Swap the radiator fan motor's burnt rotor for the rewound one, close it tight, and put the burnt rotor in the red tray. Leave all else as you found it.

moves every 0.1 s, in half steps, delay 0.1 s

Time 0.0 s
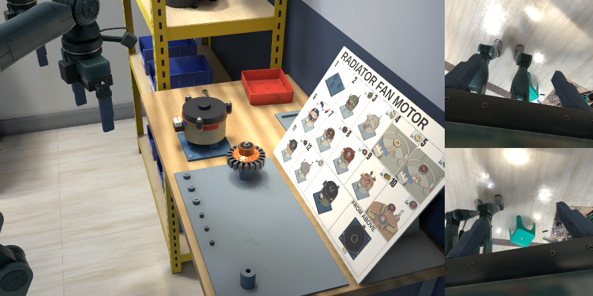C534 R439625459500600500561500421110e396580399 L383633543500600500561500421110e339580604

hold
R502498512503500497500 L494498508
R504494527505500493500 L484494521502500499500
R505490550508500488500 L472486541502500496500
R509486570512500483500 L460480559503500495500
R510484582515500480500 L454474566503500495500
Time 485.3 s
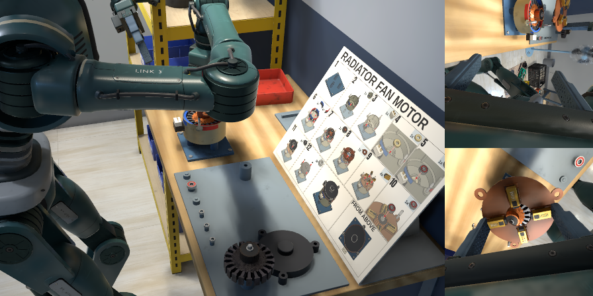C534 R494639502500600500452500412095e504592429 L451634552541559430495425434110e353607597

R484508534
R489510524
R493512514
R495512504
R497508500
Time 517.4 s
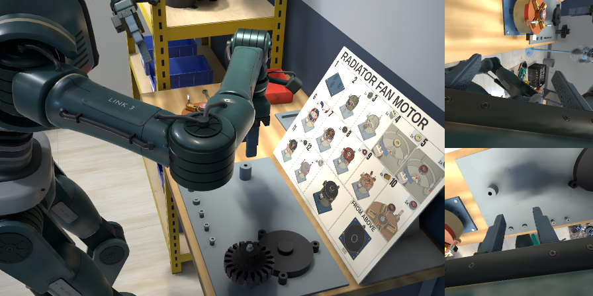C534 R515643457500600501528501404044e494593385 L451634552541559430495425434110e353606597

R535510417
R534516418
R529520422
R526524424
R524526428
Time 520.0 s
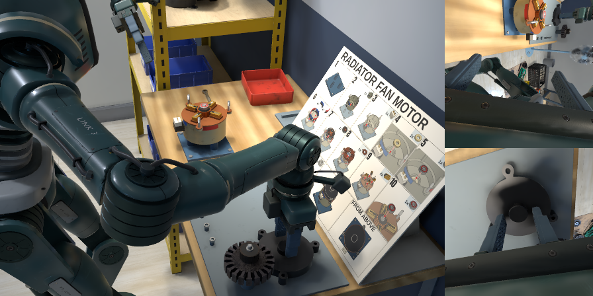C534 R531667416500600500528500404042e477597365 L451634552541559430495425434110e353606597

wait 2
R500502500
R501504502
R501504502
R501504502
R501506502
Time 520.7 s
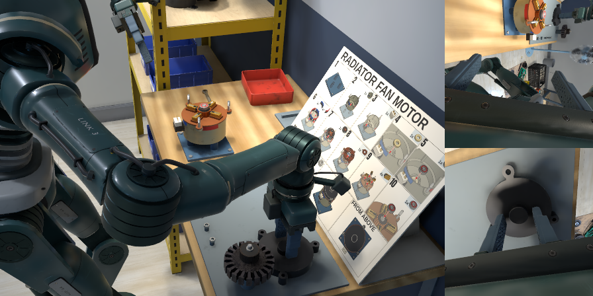C534 R531668416500600500528500404042e477597365 L451634552541559430495425434110e353606597

R500506500
R500506500
R502504499
R502504499
R500506500
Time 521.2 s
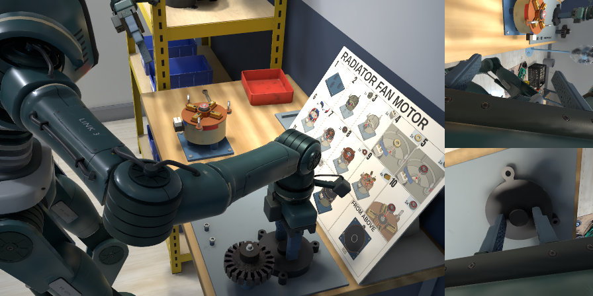C534 R531669416500600501528500404042e478597366 L451634552541559430495425434110e353606597

hold
hold
hold
R500500500500500500469
hold
hold
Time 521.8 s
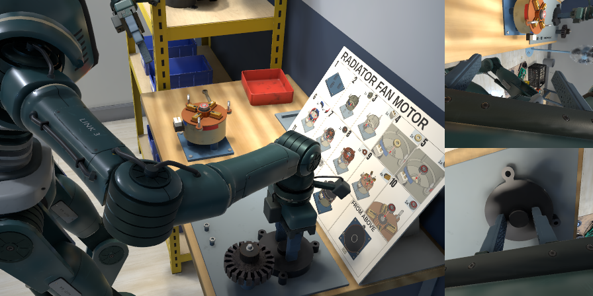C534 R531670416500600501528500404036e478598366 L451634552541559430495425434110e353606597

hold
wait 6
R500498500
R498492501
R498488501
R498490504
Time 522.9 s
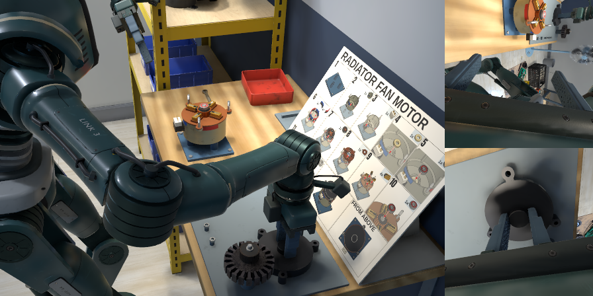C534 R531669416500600500528500404030e478598366 L451634552541559430495425434110e353606597

R498494507
R498494510
R498492510
R498494510
R498496510
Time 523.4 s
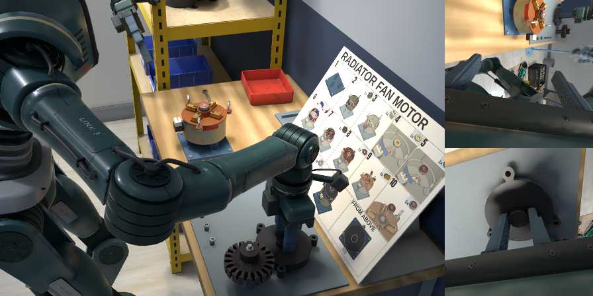C534 R531667418500600501528500404030e478597366 L451634552541559430495425434110e353606597

R499496511
R497496513
R497496513
R497496513
R497496513
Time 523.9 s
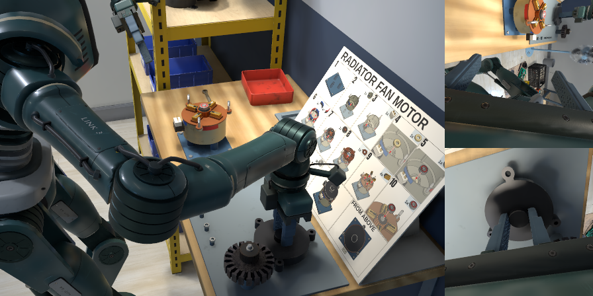C534 R530667421500600500528500404030e479598367 L451634552541559430495425434110e353606597

R499496514
hold
hold
R500498500
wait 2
R498490504
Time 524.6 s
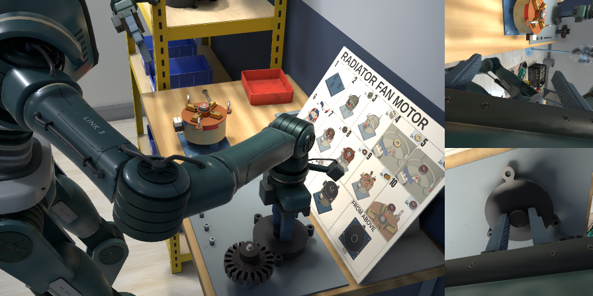C534 R530666423500600501528500404030e480598368 L451634552541559430495425434110e353606597

R496476511
R492458522
R487442531
R482436541
R478440546
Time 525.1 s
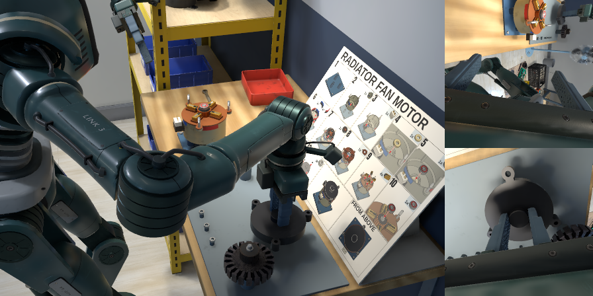C534 R528658428500600501528500404030e481596369 L451634552541559430495425434110e353606597

R475448552e523482522
R473456556
R470458561
R470458564
R468458565
